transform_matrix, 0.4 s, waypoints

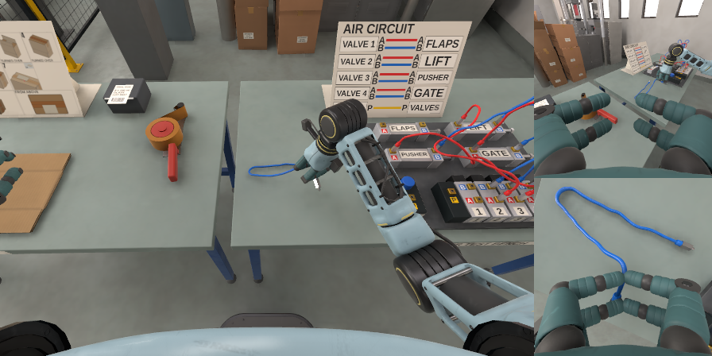R 503 -124 921, 14 8 -99, 52 -85 1, 0, tips 19 -6 108, 19 8 110, -19 6 106, -19 -5 105. L 374 401 1164, 67 -71 -21, -73 -68 1, 26, tips 19 21 109, 19 -21 109, -19 -21 109, -19 21 109. Base. Head 0 57. Camera 123 2 1478, 54 0 -84, 0 -100 0
right matrix: 0.841 0.521 0.145 0.503 0.515 -0.853 0.080 -0.124 0.165 0.007 -0.986 0.921; gripper: 0.000; thumb: 0.019 -0.006 0.108; index: 0.019 0.008 0.110; middle: -0.019 0.006 0.106; ring: -0.019 -0.005 0.105
left matrix: 0.148 -0.730 0.668 0.374 -0.148 -0.684 -0.714 0.401 0.978 0.007 -0.210 1.164; gripper: 0.026; thumb: 0.019 0.021 0.109; index: 0.019 -0.021 0.109; middle: -0.019 -0.021 0.109; ring: -0.019 0.021 0.109
base: 0.000 0.000 0.000
head: 0.000 0.997

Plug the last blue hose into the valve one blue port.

right matrix: 0.856 0.512 0.073 0.482 0.510 -0.859 0.040 -0.136 0.083 0.003 -0.997 0.893; thumb: 0.019 0.003 0.102; index: 0.019 -0.007 0.097; middle: -0.019 -0.002 0.100; ring: -0.019 0.002 0.100
left matrix: 0.142 -0.737 0.661 0.375 -0.140 -0.676 -0.724 0.401 0.980 0.010 -0.200 1.164; gripper: 0.027; thumb: 0.019 0.022 0.109; index: 0.019 -0.022 0.109; ring: -0.019 0.022 0.109
head: -0.002 0.996
